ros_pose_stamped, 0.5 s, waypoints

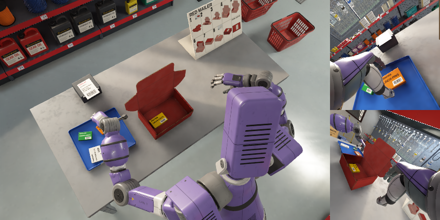R 401 -303 211, 28 20 -94, 76 56 34, 58, tips 15 11 125, 21 83 125, 4 83 125, -13 84 122. L 622 259 63, 2 0 -100, -98 -18 -2, 73, tips 15 -3 125, 21 -90 125, 4 -91 125, -12 -92 122. Base. Camera 89 331 1235, 32 -29 -90, -58 -81 6
right_pose: {position: {x: 0.4011, y: -0.3026, z: 0.2111}, orientation: {x: 0.445, y: 0.878, z: 0.155, w: 0.080}}
right_gripper: {position: 0.0576}
right_thumb: {thumb_x: 0.0148, thumb_y: 0.0105, thumb_z: 0.1246}
right_index: {index_x: 0.0213, index_y: 0.0830, index_z: 0.1254}
right_middle: {middle_x: 0.0038, middle_y: 0.0832, middle_z: 0.1255}
right_ring: {ring_x: -0.0127, ring_y: 0.0838, ring_z: 0.1215}
left_pose: {position: {x: 0.6215, y: 0.2587, z: 0.0635}, orientation: {x: -0.768, y: 0.640, z: -0.008, w: 0.009}}
left_gripper: {position: 0.0727}
left_thumb: {thumb_x: 0.0152, thumb_y: -0.0028, thumb_z: 0.1246}
left_index: {index_x: 0.0207, index_y: -0.0904, index_z: 0.1254}
left_middle: {middle_x: 0.0041, middle_y: -0.0906, middle_z: 0.1254}
left_ring: {ring_x: -0.0122, ring_y: -0.0916, ring_z: 0.1218}
base: {forward: 0.0000, left: 0.0000, turn_left: 0.000}

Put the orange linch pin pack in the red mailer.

right_pose: {position: {x: 0.4010, y: -0.3026, z: 0.2111}, orientation: {x: 0.445, y: 0.878, z: 0.156, w: 0.080}}
right_thumb: {thumb_x: 0.0151, thumb_y: 0.0107, thumb_z: 0.1243}
right_index: {index_x: 0.0205, index_y: 0.0835, index_z: 0.1254}
right_middle: {middle_x: 0.0032, middle_y: 0.0840, middle_z: 0.1257}
left_pose: {position: {x: 0.6328, y: 0.2562, z: 0.0534}, orientation: {x: -0.768, y: 0.640, z: -0.010, w: 0.012}}
left_gripper: {position: 0.0732}
left_thumb: {thumb_x: 0.0152, thumb_y: -0.0022, thumb_z: 0.1246}
left_index: {index_x: 0.0206, index_y: -0.0906, index_z: 0.1254}
left_middle: {middle_x: 0.0041, middle_y: -0.0908, middle_z: 0.1254}
left_ring: {ring_x: -0.0121, ring_y: -0.0918, ring_z: 0.1218}
base: {forward: -0.0002, left: -0.0002, turn_left: 0.000}
